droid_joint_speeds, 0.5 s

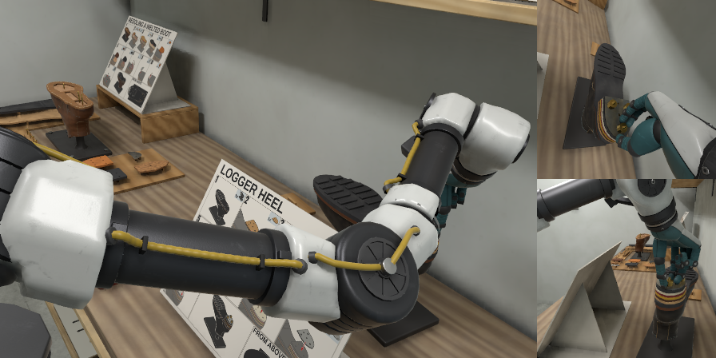R joints 35 61 67 68 -79 -29, 471 -637 239, -1 -1 -100, 99 14 -1, 20, tips 15 29 124, 23 64 125, 6 64 125, -10 40 65, -21 39 58. Torso joints 405. Base. Camera -270 -427 658, 89 9 -44, 12 -99 4

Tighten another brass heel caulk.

[0.55, -0.18, -0.59, -0.15, -0.36, -0.80, 0.79, 0.000, 0.000, 0.000, 0.000, 0.000, 0.000, 0.000, 0.000, 0.000, 0.000, 0.000, 0.002, 0.000, 0.001, 0.002, 0.000, 0.000, 0.000, 0.000]
